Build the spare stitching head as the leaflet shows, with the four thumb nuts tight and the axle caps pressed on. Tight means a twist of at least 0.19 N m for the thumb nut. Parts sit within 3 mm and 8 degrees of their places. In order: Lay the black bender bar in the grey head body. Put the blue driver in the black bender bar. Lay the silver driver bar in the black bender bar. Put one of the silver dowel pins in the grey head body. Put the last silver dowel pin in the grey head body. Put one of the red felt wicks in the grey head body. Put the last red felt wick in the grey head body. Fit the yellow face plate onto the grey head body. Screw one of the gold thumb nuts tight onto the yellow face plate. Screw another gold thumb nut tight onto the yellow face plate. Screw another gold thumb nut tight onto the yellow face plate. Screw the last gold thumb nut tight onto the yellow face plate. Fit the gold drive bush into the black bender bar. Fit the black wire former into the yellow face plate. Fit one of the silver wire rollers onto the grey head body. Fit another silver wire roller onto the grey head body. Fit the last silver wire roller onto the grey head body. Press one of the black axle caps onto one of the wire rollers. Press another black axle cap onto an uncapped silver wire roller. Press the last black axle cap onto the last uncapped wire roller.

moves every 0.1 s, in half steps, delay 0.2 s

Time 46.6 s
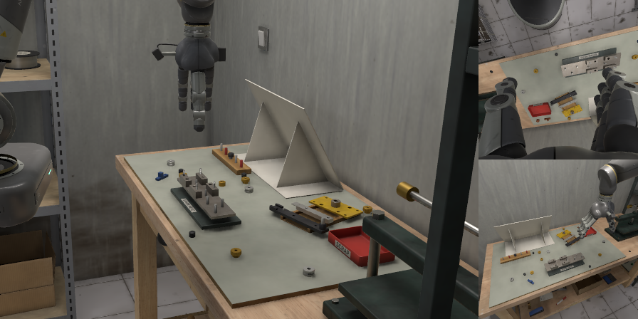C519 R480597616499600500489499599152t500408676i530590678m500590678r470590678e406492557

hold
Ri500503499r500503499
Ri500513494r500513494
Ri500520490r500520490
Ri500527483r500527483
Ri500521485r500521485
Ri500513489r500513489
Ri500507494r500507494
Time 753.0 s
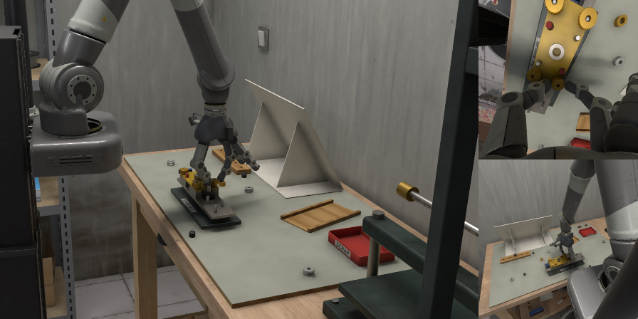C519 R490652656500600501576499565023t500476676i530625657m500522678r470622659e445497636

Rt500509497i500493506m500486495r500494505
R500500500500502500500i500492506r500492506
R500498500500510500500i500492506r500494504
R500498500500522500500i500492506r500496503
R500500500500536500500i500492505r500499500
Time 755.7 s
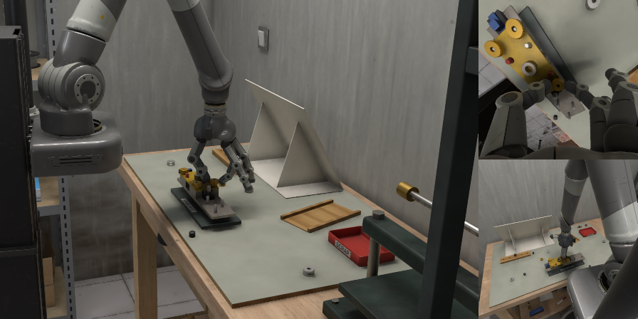C519 R489652655501600501599499485023t500475675i530595676m500522677r470601675e442498642

R500498500498432499500
R500500500498432499500
R500500500500438500500e507500491
R501500498500448500500
R501500498500462500500
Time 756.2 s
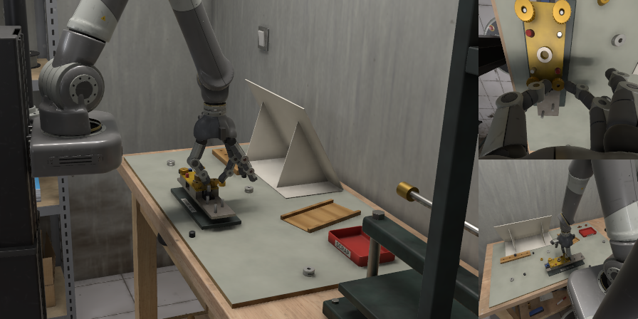C519 R490652656501600501591499542023t500475675i530595676m500522677r470601675e444497639

R500500500500474500500
R500500500500486500500
hold
hold
Ri500530481r500524482
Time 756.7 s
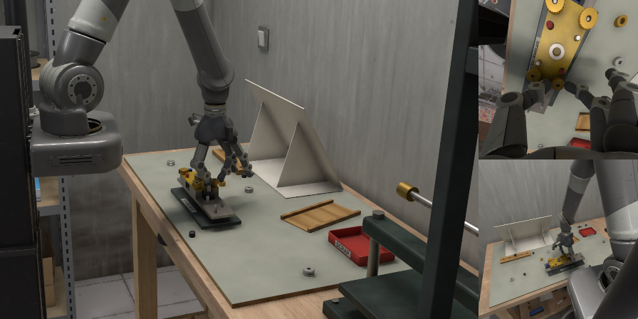C519 R490652656500600501575499566023t500475675i530595676m500522677r470601675e445497637

Rt500503499i500527484m500494498r500521485
Rt500507498i500512493m500489496r500508494
Rt500508498i500495503m500487496r500492506
R500500500500502500500i500492506r500492506
R498498499500510500500t500508498i500492505r500492505
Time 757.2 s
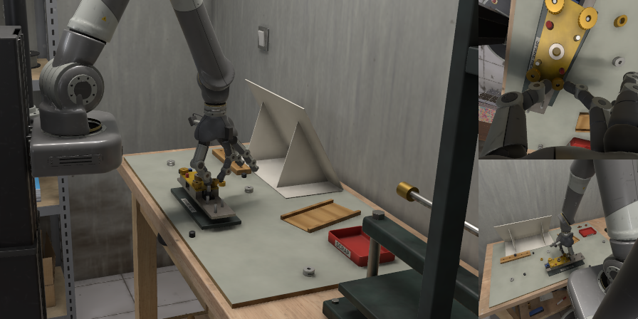C519 R490652657500600501575499566020t500476675i530617663m500520677r470617663e445497637

R498500499500522500500i500492505m500488496r500492505
R500500500500536500500i500492505r500492505
R500500500500548500500i500492505m500487496r500492505
R500500500500558500500
R500500500502566501500
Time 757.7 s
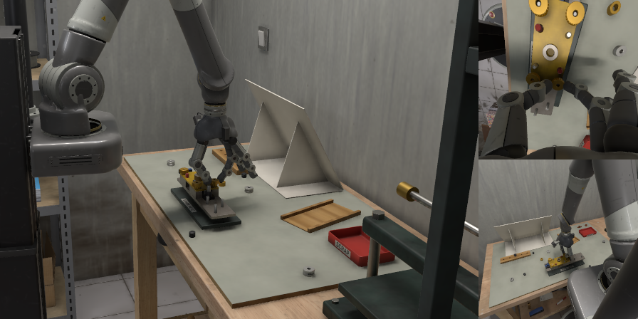C519 R490652656501600501590499543019t500477675i530603673m500520677r470602673e444497639

R500500500502570501500
R500500500500568500500
R499500502500560500500
R499500502500552500500
R500500500500540500500
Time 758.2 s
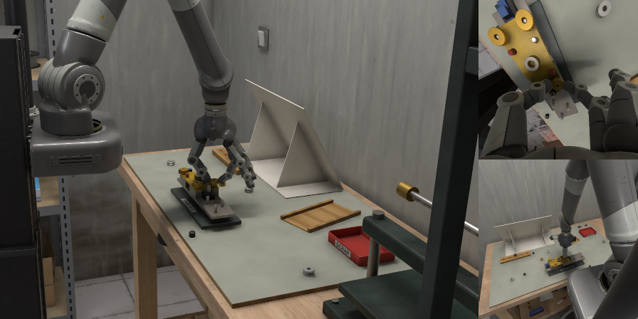C519 R489652655501600501598499480019t500477675i530600674m500519677r470599675e441498643

R500500500500528500500
R500500500500514500500
hold
hold
Rt500504499m500494498
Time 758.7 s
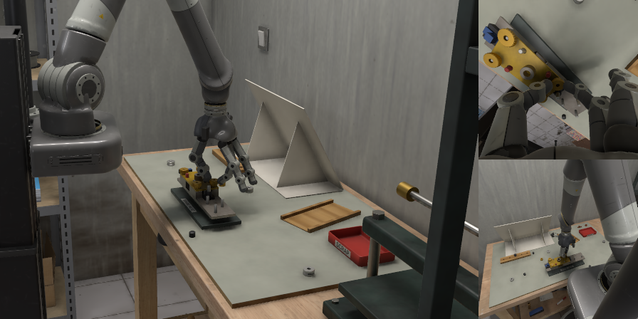C519 R488652655501600501591500458020t500477675i530600674m500520677r470599675e440498645

Rt500501500m500499500
Rt500498500m500501500
Rt500498500m500502500
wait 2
R500500500500494500500
R500500500500484500500i500502499m500501500r500502499
R500500500500472500500
R500500500500458500500
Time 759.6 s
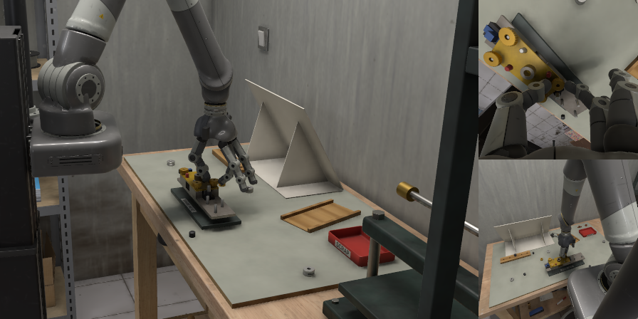C519 R488652655501600501593500464024t500475675i530600674m500522678r470600675e440498645

R500500500500446500500i500509494m500501500r500509494
R501500498500436500500t500499500i500513491r500514491
R501500498500432500500i500517488m500501500r500515490
R500500500500432500500i500514490r500514489
R500500500500436500500i500510492m500501500r500510492
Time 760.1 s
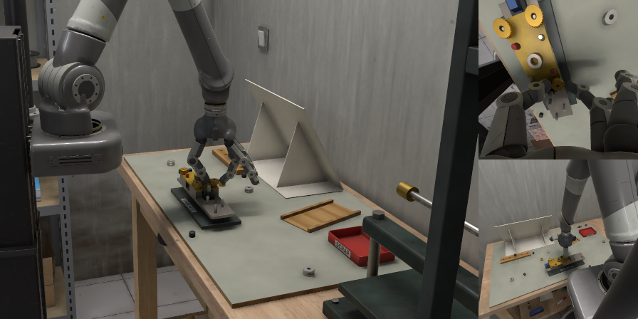C519 R489652655500600501598499517026t500474675i530614666m500523678r470613666e443498640

R500498500500444500500r500507494
R500500500500454500500
R500502500500466500500i500502498
R500502500500480500500i500501499r500501499
hold
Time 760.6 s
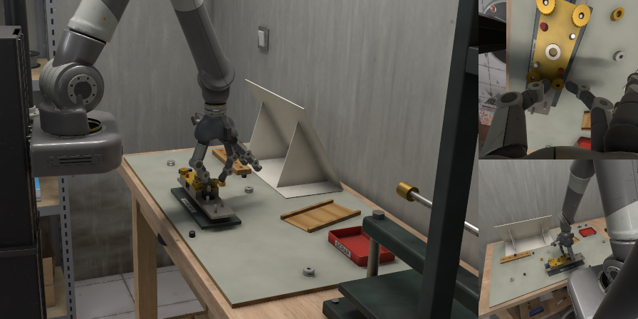C519 R490652656500600501579499561027t500474675i530624658m500524678r470624658e445497637

hold
Rt500503500m500496500
Rt500504500
Rt500499500m500499500
Rt500502499i500498502m500497498r500498502
Rt500505498i500493506m500491497r500494505
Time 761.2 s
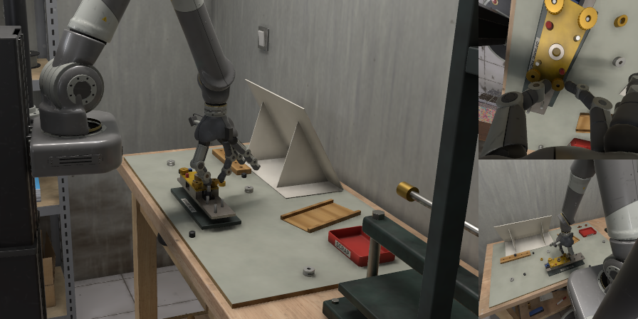C519 R490652657500600501576499565023t500475676i530624657m500522678r470624657e445498636

Rt500509497i500493506m500487495r500493506
Ri500492506m500489496r500492506
R498498499500510500500t500509497i500492506m500488496r500492506
R498498499500522500500i500492506r500492506
R500498500500536500500t500508498i500492505r500492505
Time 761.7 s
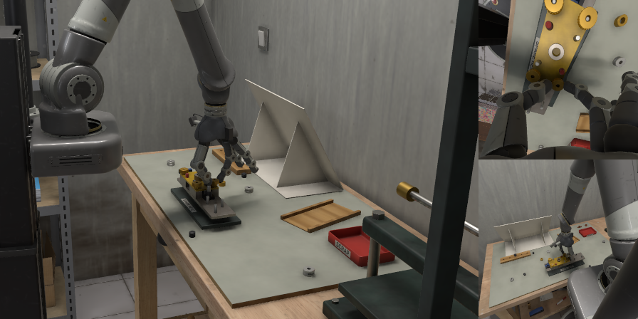C519 R490652656500600501578499563020t500477675i530615665m500520677r470615665e445498637

R500498500500548500500i500492505r500492505
R500500500500558500500i500492505r500492505
R498500499500566500500t500509497i500492505r500492505
R500498500500568500500r500492504
R500498500500568500500
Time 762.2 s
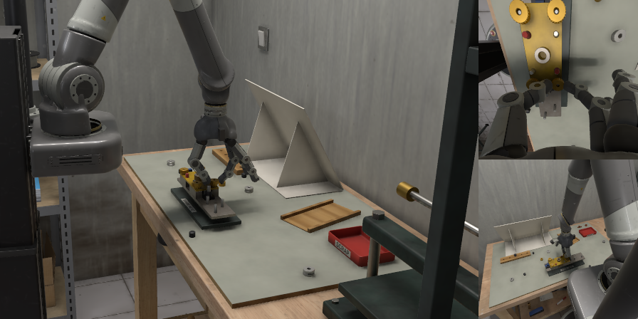C519 R490652656500600501597499525019t500477675i530604672m500520677r470604672e444498639

R500500500500562500500e485504522
R500500500500552500500m500487496r500497501e487504520
R500498500500538500500e492502514
R500500500500526500500
R500500500500514500500
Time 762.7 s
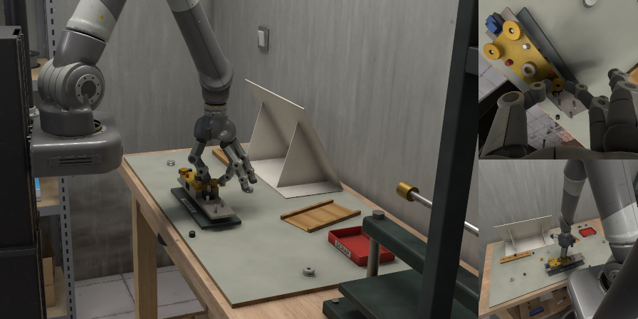C519 R488652655501600501593500464019t500477675i530599675m500520677r470595676e440499645

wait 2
Rt500506498m500490497
Rt500502499m500497499
Rt500499500m500501500
Rt500498500m500502500
Rt500498500
hold
R500500500500498500500
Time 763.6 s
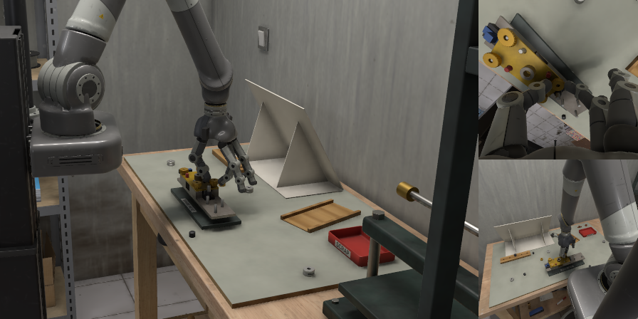C519 R488652655501600501591500459024t500475675i530599675m500522678r470595676e440499646

R500500500500490500500t500501500
R500500500500478500500t500501500
R500500500500464500500
R500500500500452500500
R500500500500442500500
R501500498500434500500
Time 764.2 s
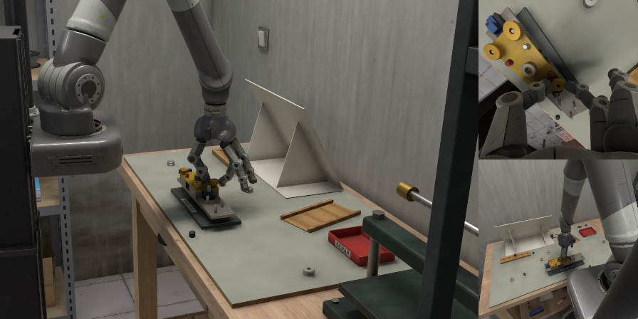C519 R488652655501600501597500475024t500475675i530599675m500522678r470595676e441498644

R501498498500430500500
R500498500500432500500
R500500500500440500500
R500500500500448500500
R500500500500460500500
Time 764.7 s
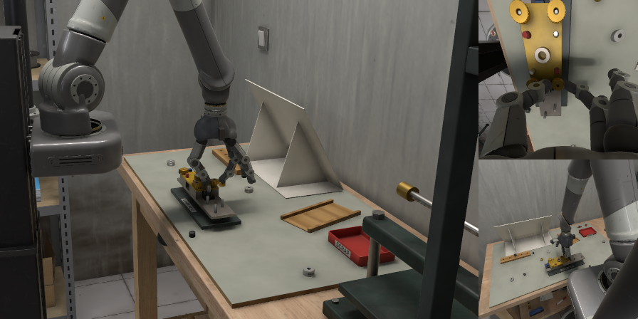C519 R490652656500600501593499537024t500475675i530599675m500522678r470595676e444498639

R500500500500474500500
R500500500500488500500
hold
hold
Rt500499500i500526482m500497500r500530481
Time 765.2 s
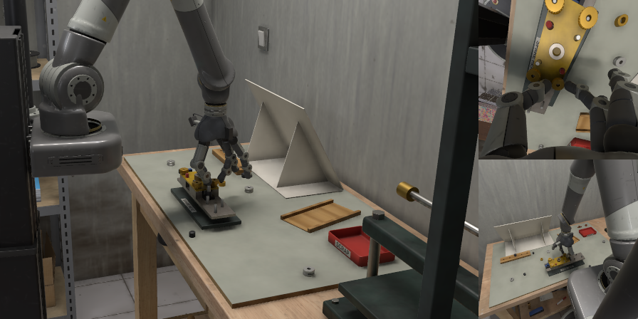C519 R490652656500600501575499566024t500475675i530599675m500522678r470595676e445498637

Rt500502500i500524483m500495499r500528482
Rt500506498i500512491m500490497r500514491
Rt500509497i500495504m500487495r500495504
Rr500492506
R498500499500510500500t500509497i500492506m500487495r500492506
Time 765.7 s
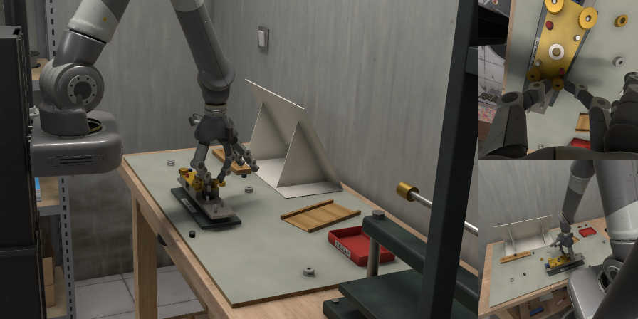C519 R490652657500600501576499565020t500476675i530618663m500520677r470617663e445498637

R498498499500522500500i500492505r500492505
R498498499500536500500t500508498i500493505r500492505
R500500500500548500500i500492505r500492505
R500500500500558500500i500494503r500493504
R500498500500566500500i500499501r500494503
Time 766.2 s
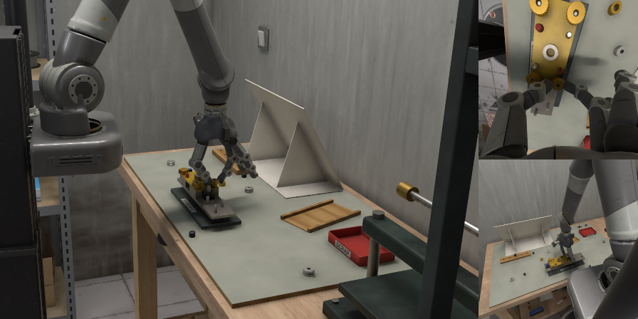C519 R490652656500600501590499543019t500477675i530606671m500520677r470605672e444498639

R500500500500570500500i500498501
R500500500500568500500i500498501r500497501
R500498500501560498500i500503498r500497501
R500498500501552498500r500496501
R500500500500540500500
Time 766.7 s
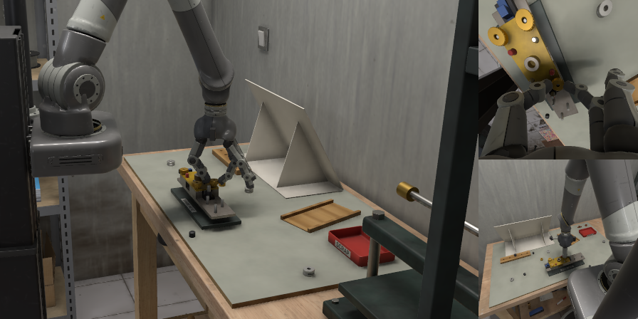C519 R489652655501600501598499480019t500477675i530599676m500520677r470597675e441498643

R500500500500526500500
R500498500500514500500
hold
R500500500
hold
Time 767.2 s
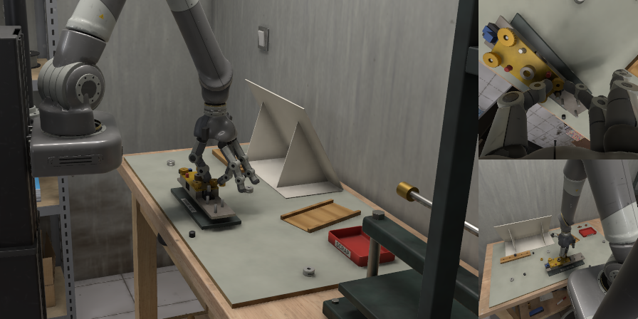C519 R488652655501600501591499458019t500477675i530606671m500520677r470594676e440498645

Rt500506498i500501499m500490497
Rt500502499m500497499
Rt500499500i500501500m500501500
Rt500498500m500502500
hold
hold
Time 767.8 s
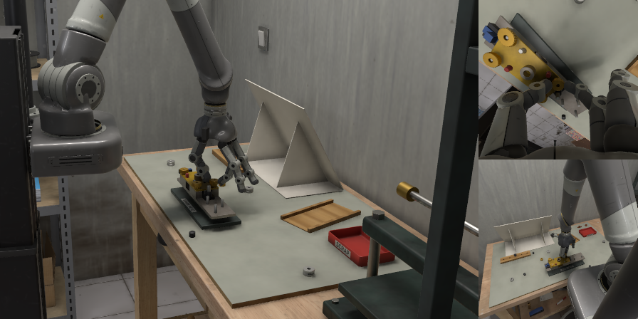C519 R488652655501600501591499459023t500476675i530605672m500522678r470594676e440498645

R500500500500498500500m500501500r500502499
R500500500500490500500
R500500500500478500500i500501500r500503499
R500500500500464500500t500499500i500510494m500501500r500513493
R500500500500452500500r500513493
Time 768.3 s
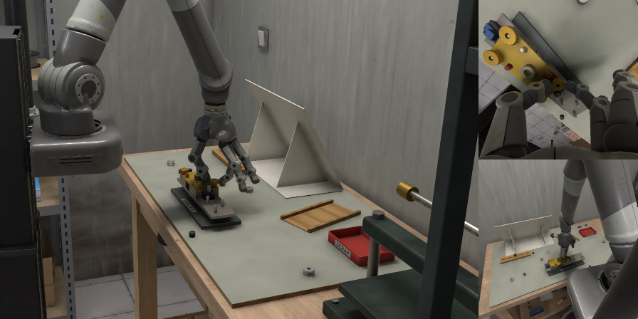C519 R488652655501600501594499467025t500475675i530607671m500523678r470596675e440498644

R500500500500440500500i500509494r500513492
R500500500500434500500i500509493m500501500r500514491
R501498498500432500500i500509493r500513491
R501498498500434500500i500507494r500510493
R500500500500440500500r500506495
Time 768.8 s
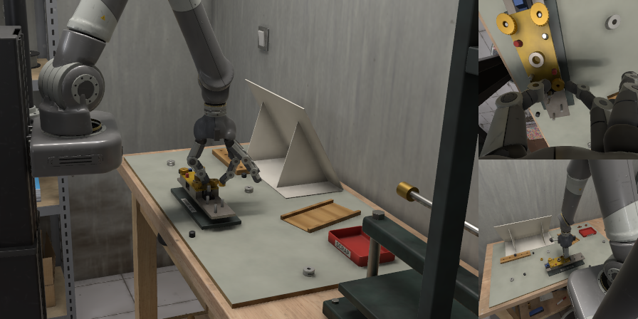C519 R490652656501600501597499525026t500474675i530621661m500524678r470618662e443498640

R500500500500448500500i500503497r500503497
R500500500500460500500
R500500497500474500500
R498500499500486500500i500504497r500501499
R500500500
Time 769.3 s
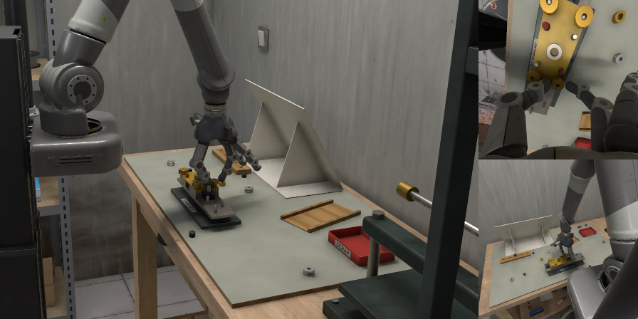C519 R490652656500600501577499564027t500474675i530622660m500524678r470624657e445497636

Ri500502498
hold
Rt500503500m500497500
Rt500504500m500496500
Rm500496500
Rt500502500i500499501m500497499r500499501
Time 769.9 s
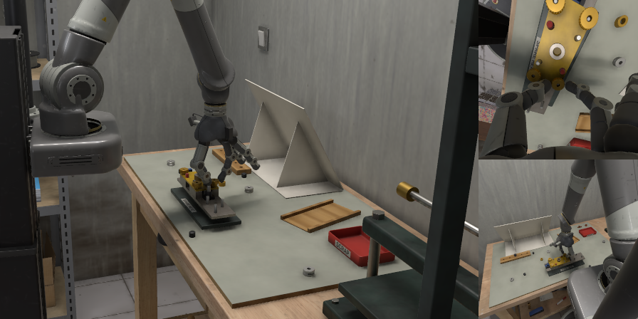C519 R490652656500600501575499566023t500476675i530625657m500522678r470624657e445497636

Rt500505498i500494505m500491497r500496504
Rt500508497i500493506m500487495r500493506
R500500500500502500500i500492506r500492506
R500500500500512500500t500509497i500492506m500487495r500492506
R500500500500522500500i500492506r500492506
R500500500500536500500i500492505m500487496r500492505e490500515
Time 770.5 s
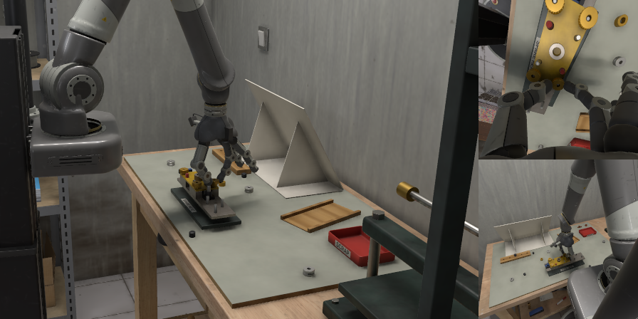C519 R490652656500600501578499563020t500477675i530615664m500520677r470616664e445498636

R500500500500548500500i500492505r500492505
R500500500500558500500i500492505r500492505
R500500500500566500500i500492505r500492505
R500500500500570500500i500492504r500492504
R500500500500568500500r500492504
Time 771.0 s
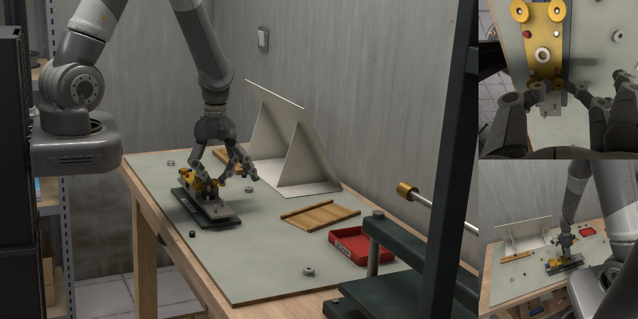C519 R489652655501600501598499518019t500477675i530603673m500520677r470603672e443498641

R502500501500562500500
R502500501500554500500i500496501r500496502
R500500500500540500500
R500500500500526500500
R502500501500514500500
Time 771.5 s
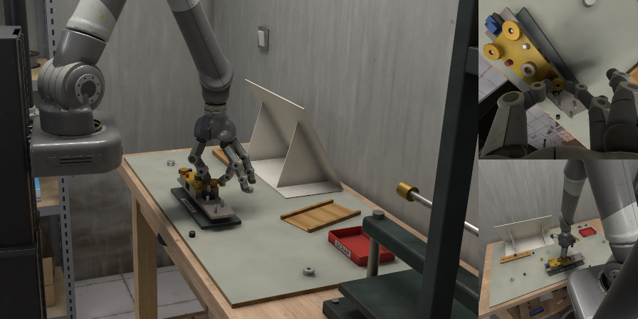C519 R488652655501600501593500464019t500477675i530595676m500520677r470595676e440499645

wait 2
Rt500507498m500491497
Rt500502499m500497499
Rt500499500m500501500
Rt500498500m500502500
R500500500
Rt500499500
R498500499500498500500i500504498m500501500r500504498
R500500500500488500500
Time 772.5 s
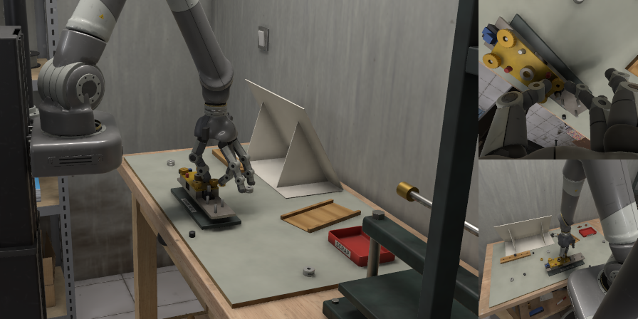C519 R488652655501600501591500458024t500475675i530594676m500522678r470595676e440499646

R500500500500478500500i500505498m500501500r500505498
R501500498500464500500i500515492m500501500r500514492
R500500497500452500500i500515492m500501500r500514492
R498500499500440500500
R500500500500434500500
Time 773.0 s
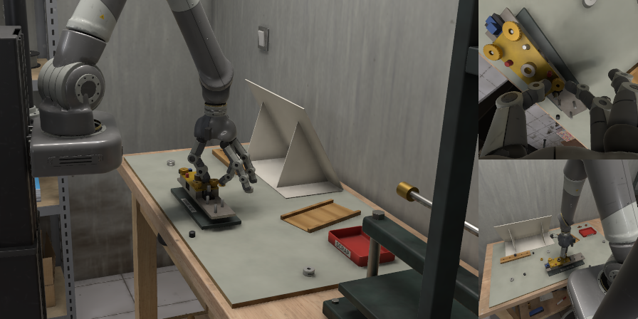C519 R489652655501600501598499479025t500474675i530606670m500523678r470606671e441498643

R500498500500432500500t500499500i500507495m500501500r500507495
R500498500500432500500i500509493r500509493
R500500500500438500500i500509493r500509493
R500500500500448500500r500506495
R500500500500462500500
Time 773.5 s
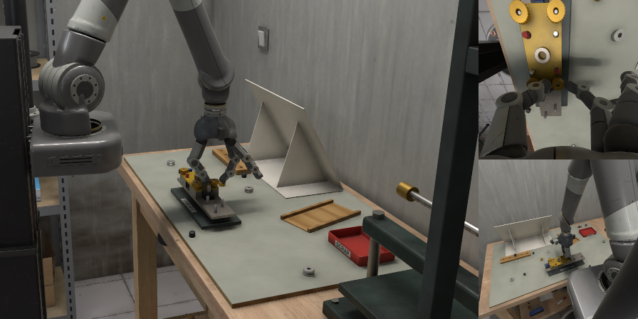C519 R490652656500600501591499542027t500474675i530619662m500524678r470619662e444498638

R500500500500474500500i500502499
R500500500500486500500i500502498r500502499
hold
hold
Rt500503500i500501499m500496500
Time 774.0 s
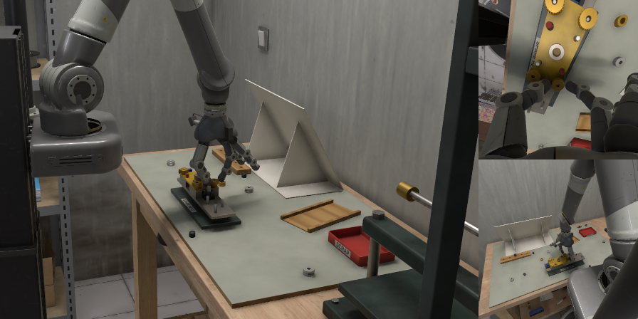C519 R490652657500600501575499566027t500474675i530624658m500524678r470625657e445497636

Rt500504500r500501499
Rm500496500
Rt500501500i500500501m500497499
Rt500504498i500496504m500492497r500499501
Rt500508497i500493506m500487495r500494505
R501500498500502500500i500493506r500491507
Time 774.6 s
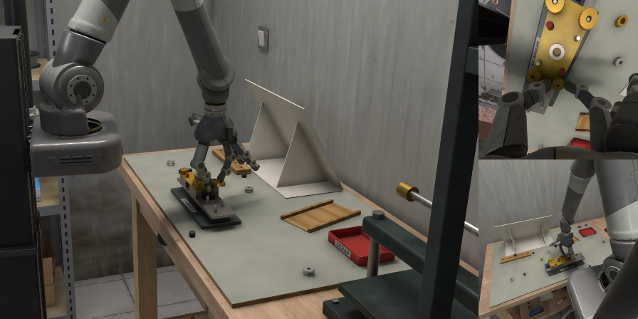C519 R490652657500600501575499566022t500476676i530624657m500521678r470623659e445497636

R501500498500510500500t500509497i500492506m500487495r500491507
R500500500500522500500i500492506m500487496r500492506
R500500500500536500500i500492506r500492505
R500500500500548500500i500492505r500493505
R500500500500558500500i500492505r500494504
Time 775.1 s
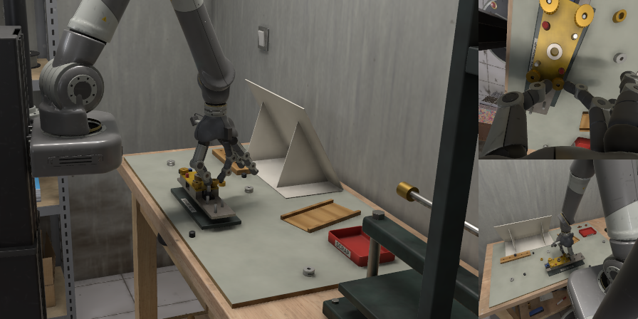C519 R490652656500600501581499559019t500477675i530614666m500520677r470613667e445498637

R500500500500566500500i500493504r500495503
R500500500500570500500i500493504r500500499
R500500500501568498500i500494503r500500499
R500500500501562498500r500497501e487502520
R500498500500552500500i500496501r500493503e487502520
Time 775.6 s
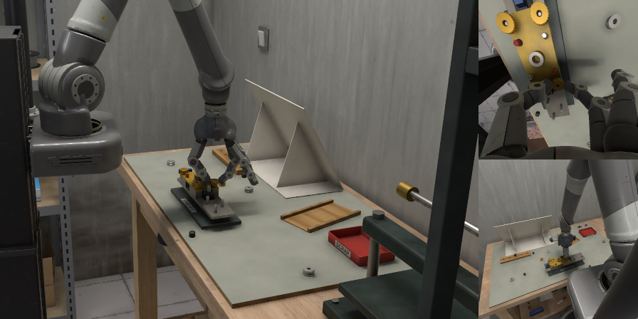C519 R489652655501600501600499498019t500477675i530602673m500519677r470604672e442498642

R500500500500540500500i500496501r500493504e492502514
R500500500500526500500i500496501m500487495r500493503
R500500500500512500500
R500500500500504500500
hold
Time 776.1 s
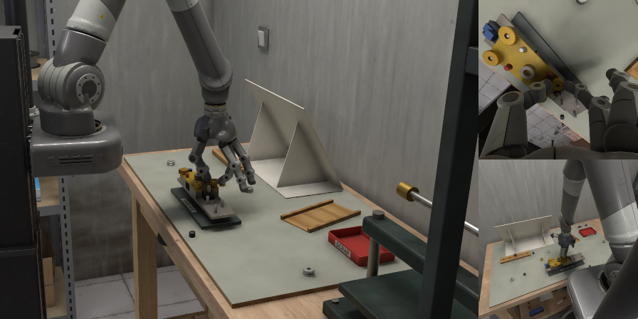C519 R488652655501600501591499459019t500477675i530595676m500520677r470596676e440499646

hold
Rt500507498m500490497
Rt500502499m500497499
Rt500499500m500501500
Rt500498500m500502500
Rt500498500
hold
R500500500500498500500i500504498m500501500r500504498
R500500500500490500500
R500500500500478500500t500501500i500507497m500501500r500507497
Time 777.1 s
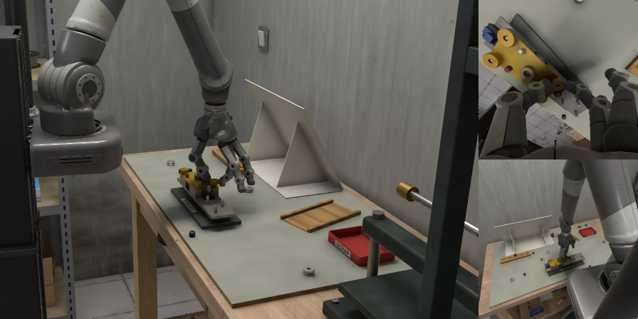C519 R488652655501600501591499459024t500474675i530594676m500522678r470594676e440499646

R500500500500464500500t500500501i500513493m500501500r500514492
R500500500500452500500i500515491m500501500r500516490
R500500500500440500500t500499500i500514491m500501500r500515490
R500500500500434500500t500499500i500511493m500501500r500511493
R498498499500432500500i500508495r500508495
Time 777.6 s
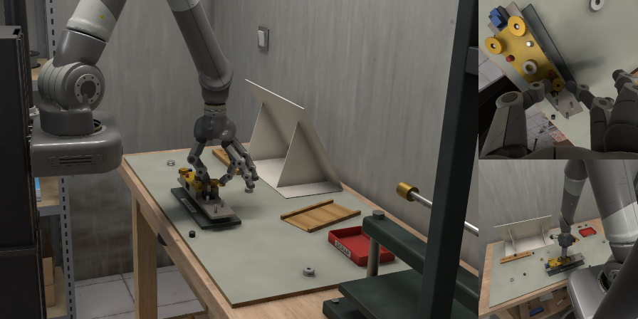C519 R489652655501600501599499484025t500474676i530608669m500523678r470608669e441498643

R498498499500432500500i500507495r500507495
R500500500500438500500i500506495r500505496
R501502498500448500500
R501500498500462500500i500502498
R500500500500474500500
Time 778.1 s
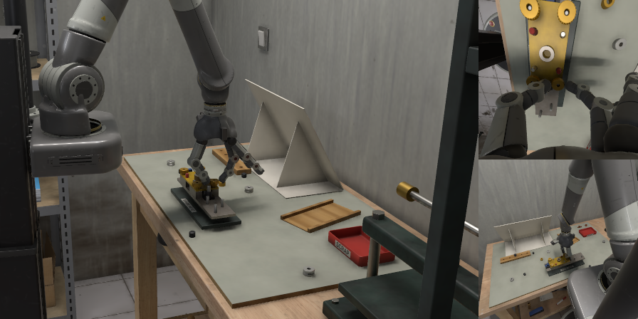C519 R490652656500600501586499552027t500474676i530623659m500524678r470624658e444498637

R499500502500486500500
Ri500501499
hold
hold
Rt500501500m500499500
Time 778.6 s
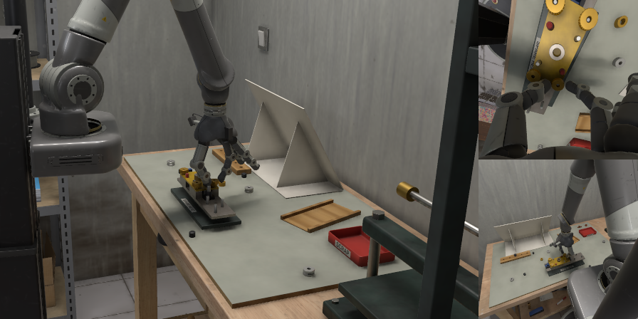C519 R490652657500600501575499566027t500474676i530625657m500524678r470624658e445497636

Rt500503499i500498502m500494498r500499500
Rt500503500i500500501m500497500r500501499
Rt500502500m500498500r500501499
Rt500505499i500496504m500493498r500496503
Rt500508497i500493506m500487495r500493506
R501500498500506500500t500508497i500491507m500487495r500492506
R501500498500516500500t500509497i500492506m500487495r500492506
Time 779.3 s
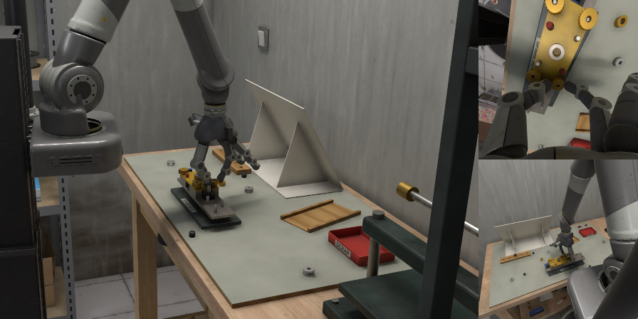C519 R490652657500600501576499566022t500476676i530622659m500521678r470623658e445497636

R500500500500528500500i500494504m500487496r500492506
R500500500500542500500i500498501r500492505
R500498500500554500500r500492505
R500498500500562500500i500503498r500492505
R500500500500568500500r500492505
